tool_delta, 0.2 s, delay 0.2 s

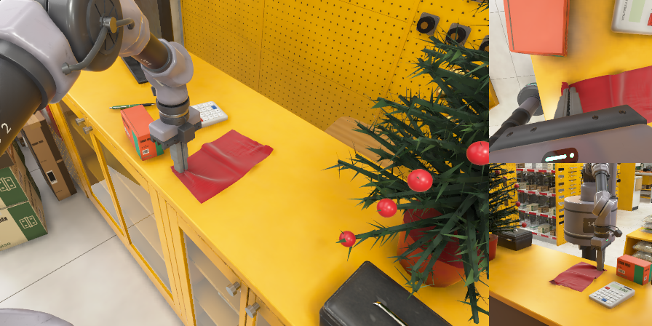R -136 581 618, 0 100 -1, 65 0 76, 2. Camera 1580, 2 68 74, 100 -4 0

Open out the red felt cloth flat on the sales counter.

R500500502500500500532
